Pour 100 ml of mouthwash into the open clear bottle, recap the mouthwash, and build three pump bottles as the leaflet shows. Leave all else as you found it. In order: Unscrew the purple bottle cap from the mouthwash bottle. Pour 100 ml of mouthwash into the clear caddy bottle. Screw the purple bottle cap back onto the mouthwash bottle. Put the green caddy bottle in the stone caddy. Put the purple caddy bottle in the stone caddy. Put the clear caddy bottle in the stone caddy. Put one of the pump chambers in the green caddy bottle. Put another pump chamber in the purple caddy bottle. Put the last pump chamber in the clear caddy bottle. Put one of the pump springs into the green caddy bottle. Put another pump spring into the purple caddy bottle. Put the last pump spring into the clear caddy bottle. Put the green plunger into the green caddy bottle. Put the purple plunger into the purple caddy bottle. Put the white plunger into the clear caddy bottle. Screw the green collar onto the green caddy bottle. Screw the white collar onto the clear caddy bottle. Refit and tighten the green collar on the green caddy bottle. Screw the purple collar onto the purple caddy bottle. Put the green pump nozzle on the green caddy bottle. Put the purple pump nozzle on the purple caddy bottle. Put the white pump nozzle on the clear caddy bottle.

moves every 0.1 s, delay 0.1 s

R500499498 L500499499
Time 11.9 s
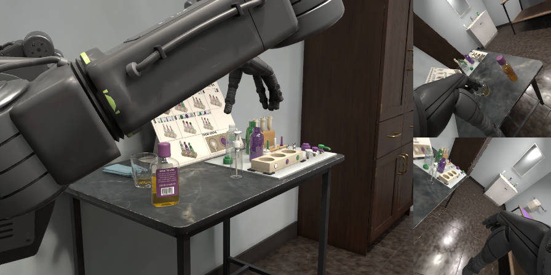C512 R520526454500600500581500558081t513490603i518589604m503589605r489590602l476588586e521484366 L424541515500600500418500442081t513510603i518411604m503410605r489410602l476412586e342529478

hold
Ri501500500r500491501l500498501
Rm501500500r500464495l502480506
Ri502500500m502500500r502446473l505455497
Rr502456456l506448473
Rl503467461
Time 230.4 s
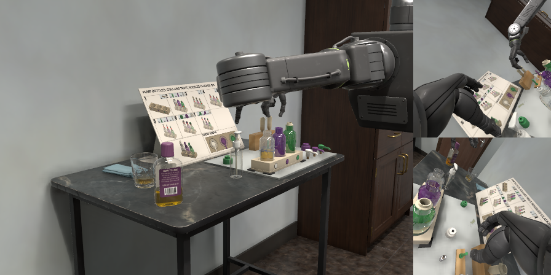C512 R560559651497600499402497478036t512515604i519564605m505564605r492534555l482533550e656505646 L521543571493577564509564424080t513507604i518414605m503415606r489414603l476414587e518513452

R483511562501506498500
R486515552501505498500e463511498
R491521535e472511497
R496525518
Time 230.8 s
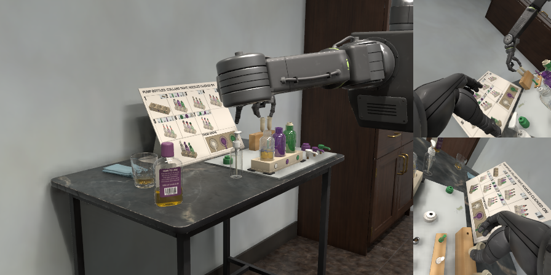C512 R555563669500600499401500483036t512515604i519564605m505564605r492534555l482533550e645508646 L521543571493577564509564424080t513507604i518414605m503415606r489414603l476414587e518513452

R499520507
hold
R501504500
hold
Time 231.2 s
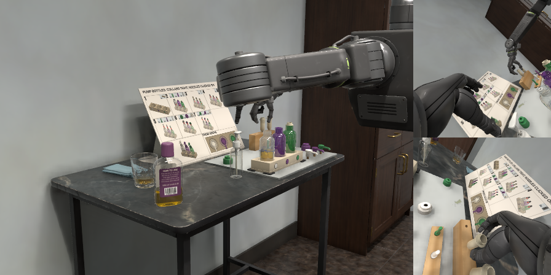C512 R555568671500600500401500484036t512515604i519564605m505564605r492534555l482533550e643511646 L521543571493577564509564424080t513507604i518414605m503415606r489414603l476414587e518513452

hold
hold
Rt500506500i500494500m500494500
Rt500511500i500489500m500489500
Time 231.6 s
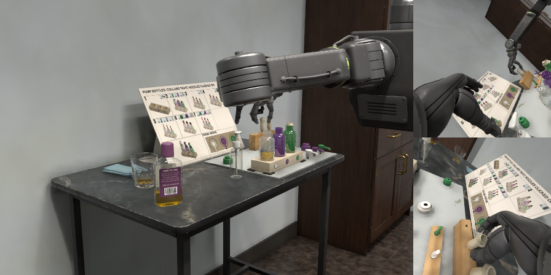C512 R555568671500600500401500484034t512516604i519563606m505563605r492534555l482533550e643511646 L521543571493577564509564424080t513507604i518414605m503415606r489414603l476414587e518513452

Rt501515497i500493498m500494498r500500499l501500499
Rt500501500i500498500m500499500r499500500l501500500
Rt500501500i500498500m500498500
Rt501514496i499491498m500491498r500500499l500500499
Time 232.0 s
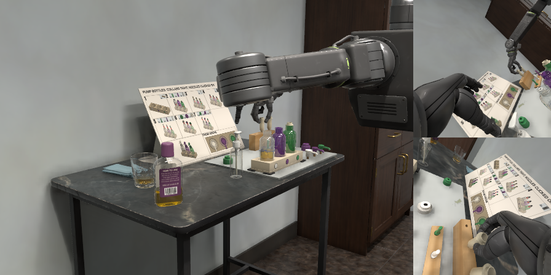C512 R555568671500600500401500484019t512524604i520556605m505556605r491534555l482533550e643511646 L521543571493577564509564424080t513507604i518414605m503415606r489414603l476414587e518513452

Rt500499500i500499500m500499500r500500501l500500501
Rt501505499i500497499m500498499l500499500
Rt503522490i499488496m500489495r500500499l500500499
Rt506538477i497479491m499480490r500500497
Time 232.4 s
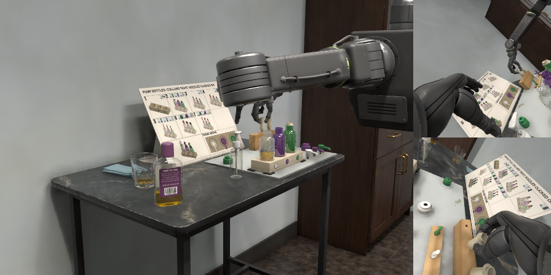C512 R555568671500600500401500484011t513529603i520552605m505553604r492534555l482532550e643511646 L521543571493577564509564424080t513507604i518414605m503415606r489414603l476414587e518513452

Rt506538476i497479490m499480489l501500498
Rt505534480i496481491m498481490r500500498l501501498
Rt504529484i497484493m499484492r500500498
Rt502523489i497488495m499487494r500500498l501500498
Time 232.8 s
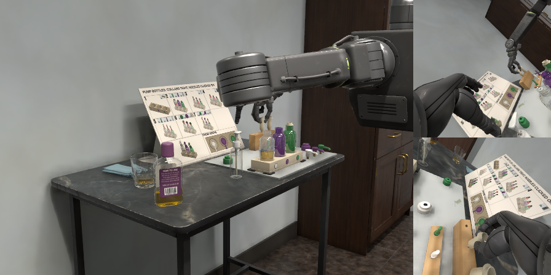C512 R555568671500600500401500484008t512530603i523548603m507553604r492534552l483533547e643511646 L521543571493577564509564424080t513507604i518414605m503415606r489414603l476414587e518513452

R501492499t503516494i495495499m498490497r500500498l500500498
R501479500t503510497i498496499m500493498r500500498
R500465500t502505498i499497499m501495498r500500498l500500498
R501456499t500503499i499497499m500497499r500500498
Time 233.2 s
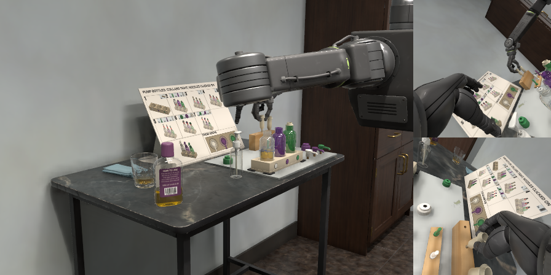C512 R554564671500600500401500484010t514529603i520551605m505553605r492534550l482533545e644509646 L521543571493577564509564424080t513507604i518414605m503415606r489414603l476414587e518513452

R502454489t500502499i499498499m500498499r500501498l500501498
R503457472500500501500t500504499m500497499r500501499l500501499e515475500
R503463455t500509498i499496499m500495498e519476500
R504468442501500501500t501515495i498493498m500492497r500501500l500501500
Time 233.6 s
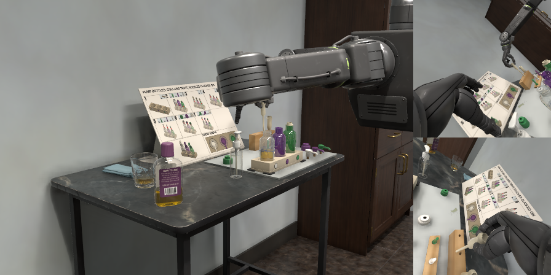C512 R555550665499600501401499484011t513528603i520551605m505552604r492534548l482534544e648501646 L521543571493577564509564424080t513507604i518414605m503415606r489414603l476414587e518513452

R505471434501500501500t502519493i498491497m500490496
R505472431501500502500t501517494m500491496r499501499
R505473430t501513495i499493498m500493497l500500499
R505473430500500502500t500510496i499495498m500494497e507479496
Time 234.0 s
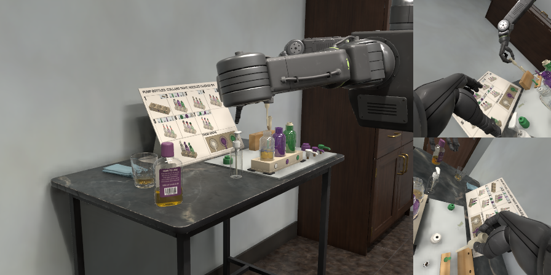C512 R556541644498600503401498485010t513529603i520551605m505552604r491535548l482535543e654495645 L521543571493577564509564424080t513507604i518414605m503415606r489414603l476414587e518513452

R505474429500500502500t500507498i499497499m500496499r500501499
R505477428500500502500t500504499i499498499m500497499
R505482427500499502500
R505488427500499502500
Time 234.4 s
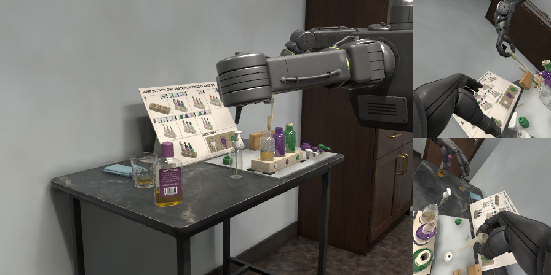C512 R558533621495600504401496485012t513528604i520551605m505553605r491536547l482535543e655488644 L521543571493577564509564424080t513507604i518414605m503415606r489414603l476414587e518513452

R505496436
R505504450500500501500t500508497i499496499m500495498
R504508468500500501500t500510497e488494498
R503506483t501511497i499495499m500494498
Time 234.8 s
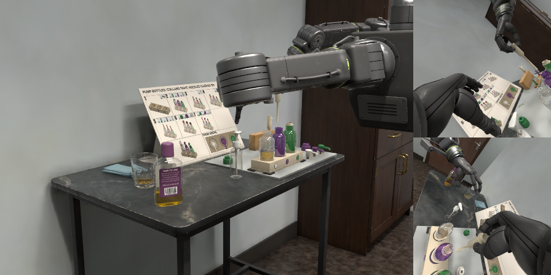C512 R559533604494600504401495485011t513528603i519551605m505553605r491536547l482535543e650485643 L521543571493577564509564424080t513507604i518414605m503415606r489414603l476414587e518513452

R502503492t501511496i499494498m500493497
hold
Rt500508498i499496499m500495498
Rt500507498
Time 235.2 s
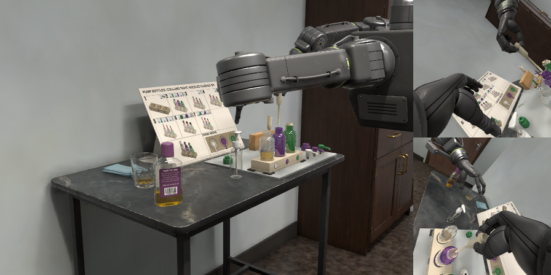C512 R560534602494600504401494485011t513528603i520551605m506552605r491536547l482535543e650484643 L521543571493577564509564424080t513507604i518414605m503415606r489414603l476414587e518513452

R501501500t500509497m499494498
R502509500500500501500t500508497m499496498
R503518500499500502500t500506498i500498499
R503530499t500504499m500497499
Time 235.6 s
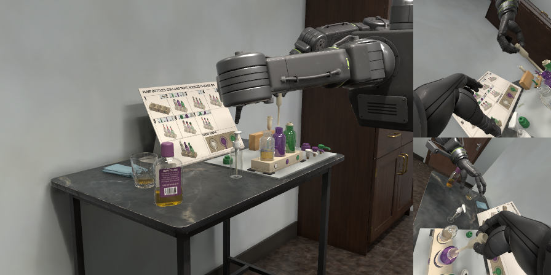C512 R560536602493600504401494485011t513528603i519551605m504552604r491536547l482535543e650486643 L521543571493577564509564424080t513507604i518414605m503415606r489414603l476414587e518513452

R503538499t500507498i500497499m501496498
R502541500t501511497i499495499m500494498
R502539499t501513496i499494498m500493497e495518504
R502533499
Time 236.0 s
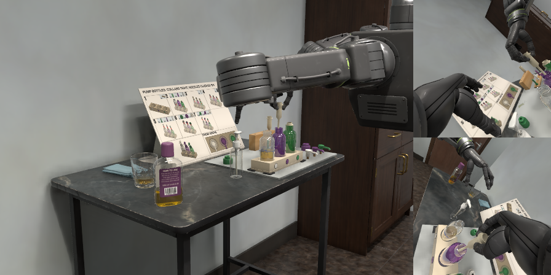C512 R560549602492600503401493485011t513529603i520551605m505552605r491536547l482535543e649492645 L521543571493577564509564424080t513507604i518414605m503415606r489414603l476414587e518513452

R502527499t501511497m500494498
R501525500t500508497i499496499
R501524500t500507498m500495499
R501518500t500505499i499498500m500496499
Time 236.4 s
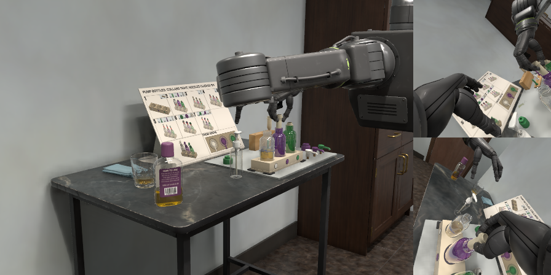C512 R560558602492600503401493485011t513528604i520551605m505552605r491536547l482535543e647497645 L521543571493577564509564424080t513507604i518414605m503415606r489414603l476414587e518513452

Rt500504499i500499500m501497499
Rt500502500m501498499r500499501l501500501
Rt500502500i500499500r500499502l501499502
Rt500501500i499500500m500498499r500499503l501499503
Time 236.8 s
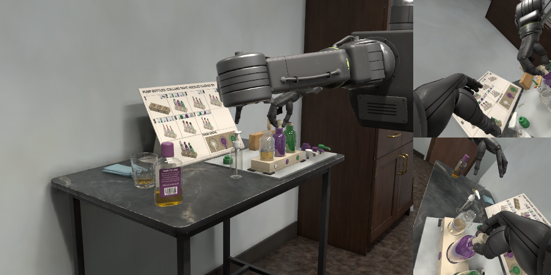C512 R560560602492600503401493485013t512527604i520551605m506553605r491535548l482535543e647499646 L521543571493577564509564424080t513507604i518414605m503415606r489414603l476414587e518513452

Rt500501500m500499500r500499503l500499503
Rt500501500i500500499r500500501l500500501
Rt500501500i501499500m501500500r500500498l500500499
Rt500499500i501501500m500501500r500500498
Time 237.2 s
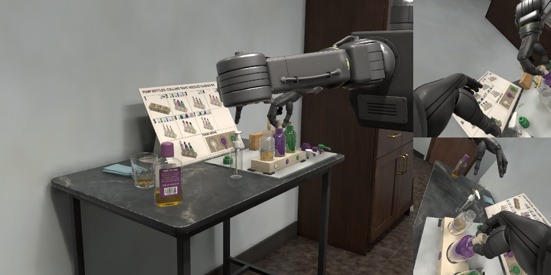C512 R560560602492600503401493485014t512526605i520552605m506553605r492535550l482534545e647499646 L521543571493577564509564424080t513507604i518414605m503415606r489414603l476414587e518513452

Rm500502500r500500498
Rt500498500i500503500m500503500l500501499
Rt500497500i500503500m500503500
Rt500492500i500509500m500508500r500500502l500500501
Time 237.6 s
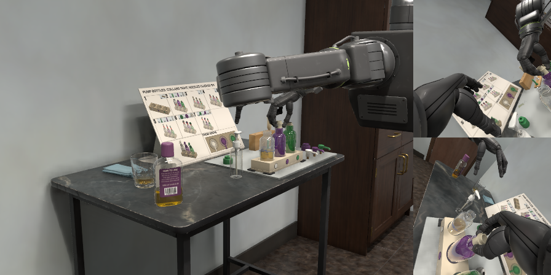C512 R560560602492600503401493485019t512524605i520554605m506556605r492535548l482534544e647499646 L521543571493577564509564424080t513507604i518414605m503415606r489414603l476414587e518513452

Rt500491500i500509500m499508500r500500503l500499503
R501500499r500499503
Rr500498503
Rr500498503l501499503
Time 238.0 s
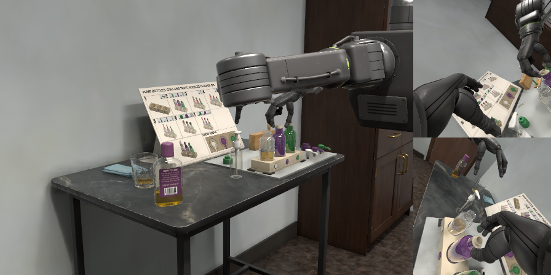C512 R560560602492600503401493485035t512516605i520563605m505564606r492534551l481533547e647499646 L521543571493577564509564424080t513507604i518414605m503415606r489414603l476414587e518513452

hold
Rr500500502
R501501500l500500501
Rl500500501
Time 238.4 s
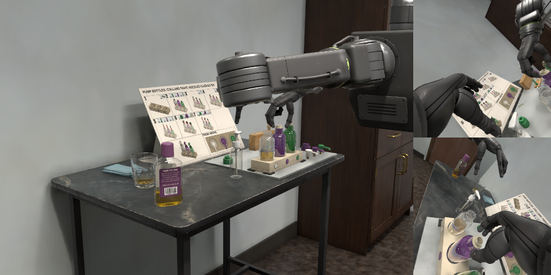C512 R560560602492600503401493485036t512515605i520563605m505564606r492533554l482533549e647499646 L521543571493577564509564424080t513507604i518414605m503415606r489414603l476414587e518513452

Rr500501501
R501494502
R501482506500501500500
R502479520500504500500
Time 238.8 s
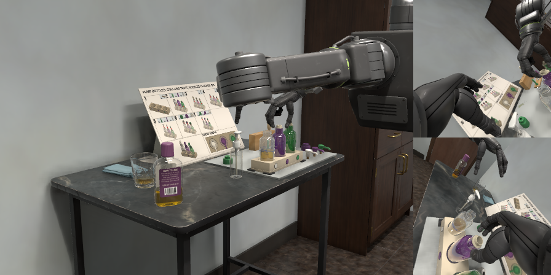C512 R560559603492600503401493485036t512515605i520563605m505564606r492534555l482533550e647498646 L521543571493577564509564424080t513507604i518414605m503415606r489414603l476414587e518513452

R503485539500508499500
R504495556499511499500e524497500
R504502566499513498500e523499500
R505505571499513498500e521502500
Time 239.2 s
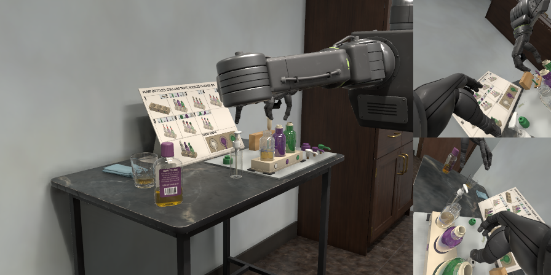C512 R561556618494600503400494495036t512515605i520563605m505564606r492534555l482533550e654496646 L521543571493577564509564424080t513507604i518414605m503415606r489414603l476414587e518513452

R504505571499514498500e516503500
R505505571499514498500e511504500
R505505571499514498500e506504500
R505505571499514499500e502503500
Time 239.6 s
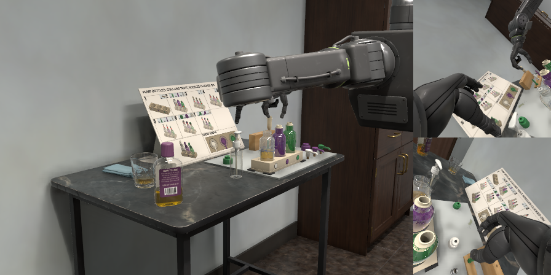C512 R561558641496600502401496510036t512515605i520563605m505564606r492534555l482533550e659497646 L521543571493577564509564424080t513507604i518414605m503415606r489414603l476414587e518513452

R505506572499514499500
R504506572500514498500
R504505572500514498500
R504507566500513498500
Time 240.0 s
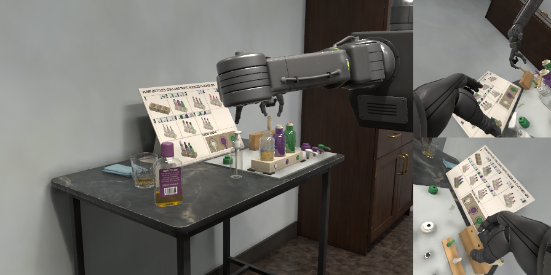C512 R562560664499600500403499525036t512515605i520563605m505564606r492534555l482533550e657499646 L521543571493577564509564424080t513507604i518414605m503415606r489414603l476414587e518513452

R504511557500512499500
R503517542500509499500
R502522524
R501521510
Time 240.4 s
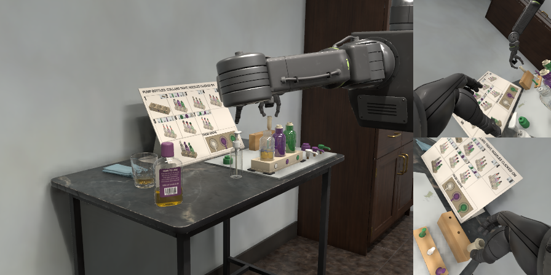C512 R563564679500600499406500535036t512515605i520563605m505564606r492534555l482533550e653503646 L521543571493577564509564424080t513507604i518414605m503415606r489414603l476414587e518513452

R500515502
R500507500
hold
hold
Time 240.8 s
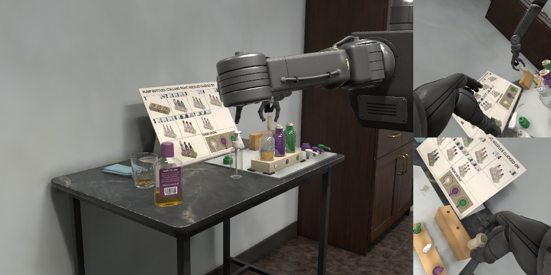C512 R563568680500600500407500536036t512515605i520563605m505564606r492534555l482533550e652505646 L521543571493577564509564424080t513507604i518414605m503415606r489414603l476414587e518513452

hold
hold
hold
R500499498
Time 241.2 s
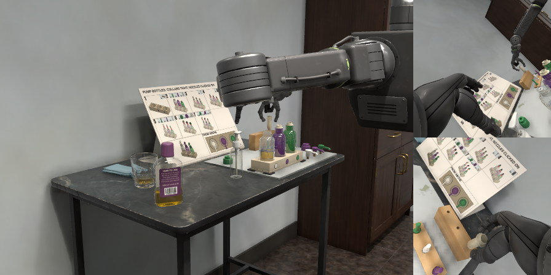C512 R563568680500600500407500536036t512515605i520563605m505564606r492534555l482533550e652505646 L521543571493577564509564424080t513507604i518414605m503415606r489414603l476414587e518513452

hold
hold
hold
hold
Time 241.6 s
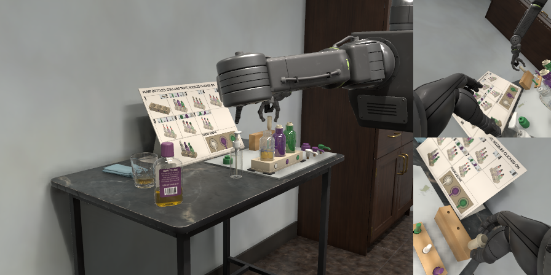C512 R563568680500600500407500536036t512515605i520563605m505564606r492534555l482533550e652505646 L521543571493577564509564424080t513507604i518414605m503415606r489414603l476414587e518513452

Rt501506500i500494500m500494500
Ri500489500m500489500
Ri500495500m500494500
Rt500505500i499495500m500494500
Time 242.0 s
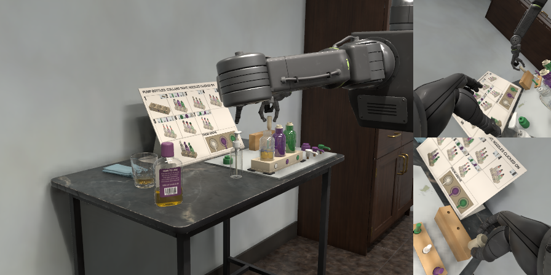C512 R563568680500600500407500536023t513520605i520555605m505556606r492534555l482533550e652505646 L521543571493577564509564424080t513507604i518414605m503415606r489414603l476414587e518513452

R501499499t500505500
Rt500501500i500499500m500499500
Rt501514496i499492498m500493497r500500499l500500499
Rt500502500i500499500m500499500r500500501l501500500
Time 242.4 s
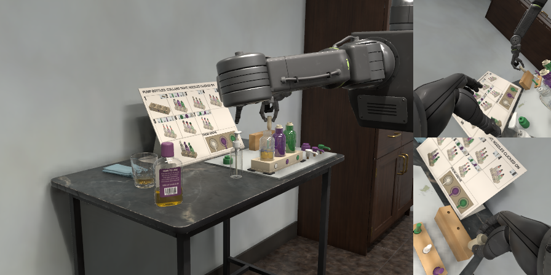C512 R563568680500600500407500536015t513525604i520553605m505553605r492534555l482533550e652504646 L521543571493577564509564424080t513507604i518414605m503415606r489414603l476414587e518513452

Rt500501500m500499500
Rt500508498i500497499m500495498r500500499l500500499
Rt501515494i499493497m500492496r500500497l500500498
Rt501510496i499495498m500494497
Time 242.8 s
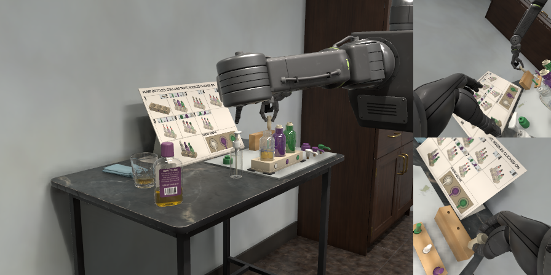C512 R563568680500600500407500536011t513528604i520551605m505552605r492534554l482533549e652504646 L521543571493577564509564424080t513507604i518414605m503415606r489414603l476414587e518513452

R501492499t500507498i499497499m500495498r500500498l501500498
R501479499t500508498i499496499m500494498r500500498l501501498e502489499
R501465499t501514496i499494498m500492497r500500498e502483499
R501457499t501516495i499493498r500500498l500500498
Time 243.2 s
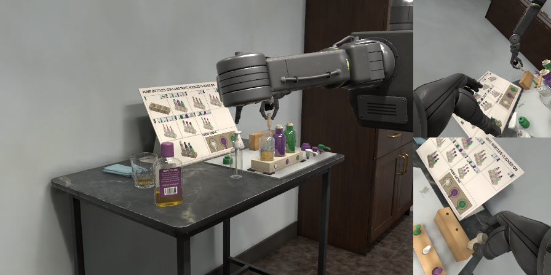C512 R563563680500600500407500536011t513527604i519551605m505552605r492534552l483533546e653502646 L521543571493577564509564424080t513507604i518414605m503415606r489414603l476414587e518513452

R499456490t501513496i499494499r500500498l500500498
R496460473t500510497i500496499m499494498r500500498
R493466455501500500500t500506498i500497499m499496499r500500498l500501498
R491472441t499504499i500498499m500497499r500501498
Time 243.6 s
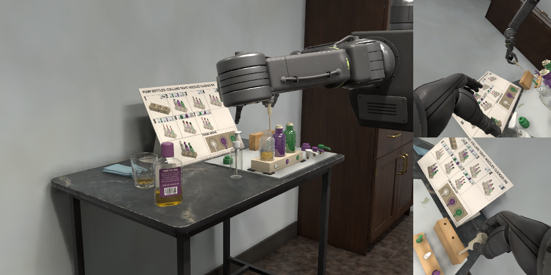C512 R562551674500600500407500536011t513528604i520551605m505552605r492533549l482533544e655496646 L521543571493577564509564424080t513507604i518414605m503415606r489414603l476414587e518513452

R489476434501500501500t499503499r500501499l500501500e503480496
R489478431501500501500t499502500i500499500m500498499r499502500
R489479430501500501500t500501499r499501502l500500502
R488480429501499501500t500501500i500500501r500500503l500499502
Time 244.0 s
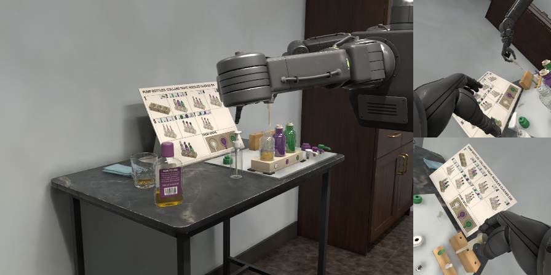C512 R558543653499600502407498536013t513526604i520551605m505552605r491535549l482534544e655490644 L521543571493577564509564424080t513507604i518414605m503415606r489414603l476414587e518513452

R488480429501499501500m500499500l500499502
R488480429r500499502l500499502e476478493
R489480429501500500500i500500499r500500502
R489480429501500501500r500500502l500500502
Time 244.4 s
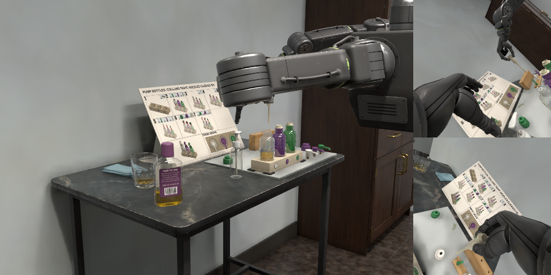C512 R554537630498600504407497536014t513526604i520552606m505552605r492534552l482533547e649483642 L521543571493577564509564424080t513507604i518414605m503415606r489414603l476414587e518513452

R489483429501500501500t500501500
R489486428501500501500
R489491428e454477480
R489494429501500501500
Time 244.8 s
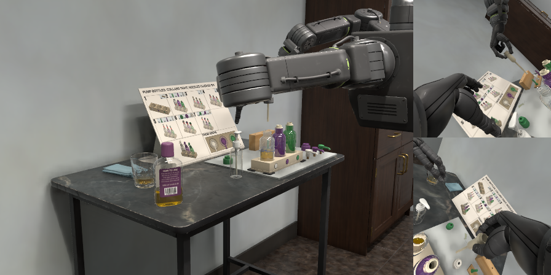C512 R551532607497600506407496536014t513526605i520552605m505552605r492534553l482533548e637476638 L521543571493577564509564424080t513507604i518414605m503415606r489414603l476414587e518513452

R490500437r500500501
R493506452501499501500
R496508469
R499507484
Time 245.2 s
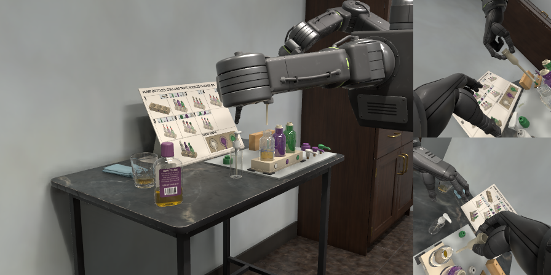C512 R548533590497600507407494536014t513526605i520552605m505552605r492534554l482533548e624472631 L520543571493577564509564424080t513507604i518414605m503415606r489414603l476414587e518513452

R501503494500500500500
hold
hold
hold
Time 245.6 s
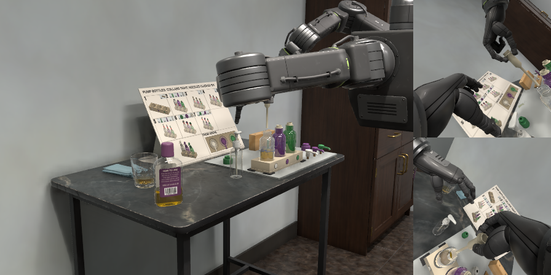C512 R548534588497600507407494536014t513526605i520552605m505552605r492534554l482533548e622472630 L521543571493577564509564424080t513507604i518414605m503415606r489414603l476414587e518513452

hold
hold
R502500501
Rl501500501
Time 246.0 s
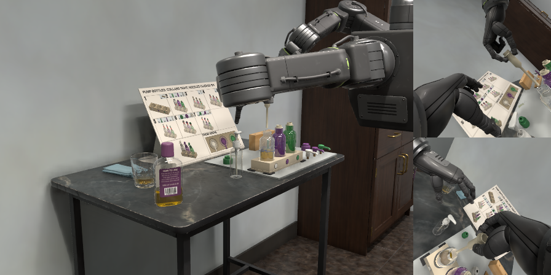C512 R548534588497600507407494536014t513526605i520552605m505552605r492534554l482533548e622472630 L521543571493577564509564424080t513507604i518414605m503415606r489414603l476414587e518513452

R502500501
hold
hold
R503509501498500501500
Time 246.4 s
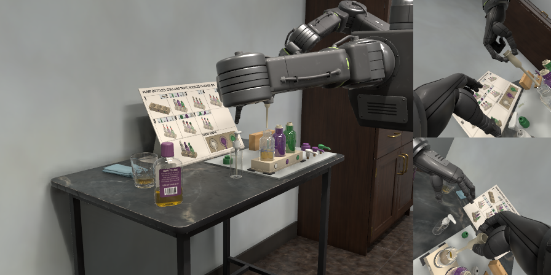C512 R548534589497600507407494536014t513526605i520552605m505552605r492534554l482533549e623472631 L521543571493577564509564424080t513507604i518414605m503415606r489414603l476414587e518513452

R504520501497500502500
R504532501e496518507
R503539501e491520505
R502540500
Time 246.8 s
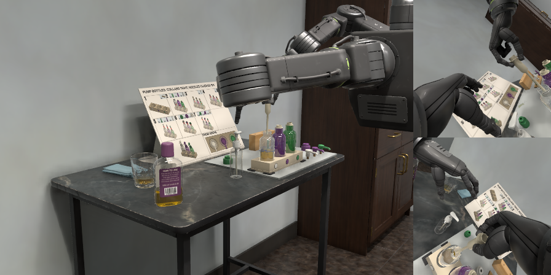C512 R548542589495600505407494536014t513526605i520552605m505552605r492534554l482533549e622477632 L521543571493577564509564424080t513507604i518414605m503415606r489414603l476414587e518513452

R502537499
R502531499
R502526500
R502525500
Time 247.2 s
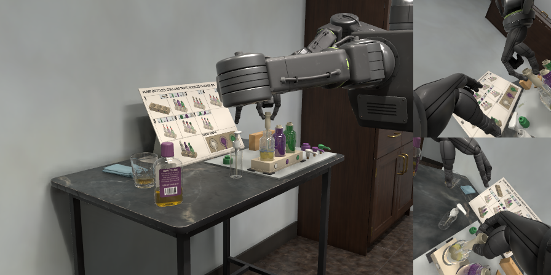C512 R549553589495600504407494536014t513526605i520552605m505552605r492534554l482533549e618484633 L521543571493577564509564424080t513507604i518414605m503415606r489414603l476414587e518513452

R502524500
R502518500
hold
hold
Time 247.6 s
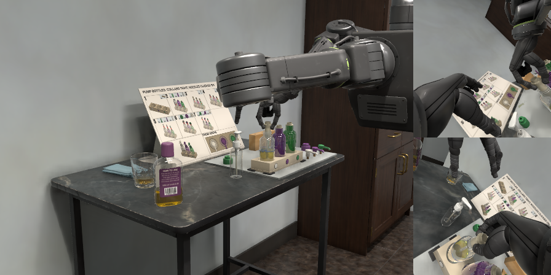C512 R549560589495600504407494536014t513526605i520552605m505552605r492534554l482533549e616488634 L521543571493577564509564424080t513507604i518414605m503415606r489414603l476414587e518513452

hold
hold
hold
Rt500501500m500499500
